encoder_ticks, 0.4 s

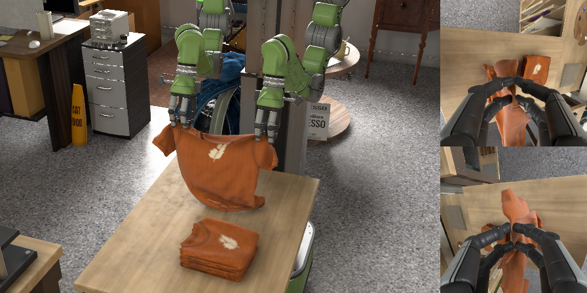R joints -8 -9 44 96 119 145 -51, 517 -146 277, 33 0 -94, -94 0 -33, 0, tips 19 -10 144, 18 5 142, -18 8 143, -18 -6 143. L joints -13 4 20 111 107 157 -58, 513 117 277, 34 0 -94, 94 0 34, 0, tips 18 7 145, 18 -6 144, -18 -7 144, -18 8 144. Torso joints 819. Base. Camera 1812 428 1024, -82 -28 -50, -33 94 1
1954,1945,2552,3137,3406,3701,1464,0,19,-10,144,18,5,142,-18,8,143,-18,-6,143,1900,2096,2280,3315,3269,3836,1392,0,18,7,145,18,-6,144,-18,-7,144,-18,8,144,819,0,0,2048

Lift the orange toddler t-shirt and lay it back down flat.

1927,1903,2572,3262,3334,3753,1427,0,19,11,132,18,-21,126,-18,-20,126,-18,23,125,1891,1994,2432,3351,3201,3880,1338,0,18,-15,132,18,23,124,-18,23,124,-18,-24,124,822,0,0,2048
